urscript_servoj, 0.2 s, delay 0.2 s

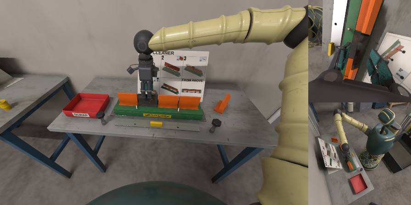R joints 126 32 70 114 118 80 -5, 616 -23 934, 0 0 -100, 98 -19 0, 54. Torso joints 429. Camera 134 -9 1285, 74 -7 -67, -10 -99 0
servoj([2.1981, 0.5577, 1.2221, 1.9810, 2.0589, 1.3881, -0.0950])
rq_move(131)
set_torso([0.429])

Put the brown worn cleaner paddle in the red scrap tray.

servoj([2.1675, 0.5559, 1.1926, 2.0050, 2.0150, 1.3441, -0.0783])
rq_move(142)
